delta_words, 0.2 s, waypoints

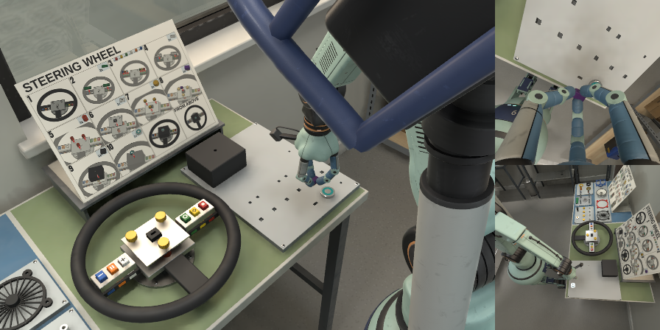R 119 734 743, 0 100 0, 72 0 69, 9, tips 0 -12 145, 12 6 145, -11 6 145. Base. Camera 823, -3 68 74, 100 5 0

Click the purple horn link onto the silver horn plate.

R left 15 up 29 near 6 tipaway 0 close 9t500509495i486493492m515494492 B500500500
